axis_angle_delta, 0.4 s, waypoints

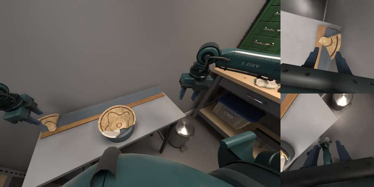R 367 -330 211, 0 0 -100, -35 -94 0, 47. L 497 398 132, 18 3 -98, 97 17 18, 47. Base. Head -15 42. Camera 110 -22 532, 72 -19 -67, -26 -97 0

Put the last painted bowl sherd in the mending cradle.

right position: 0.0 0.0 0.0; rotation: -0.99 0.12 0.06 0.1
left position: -2.5 2.3 -0.1; rotation: -0.05 -0.08 1.00 2.8
base: 0.5 0.0 -2.6
head: 0.1 -0.1
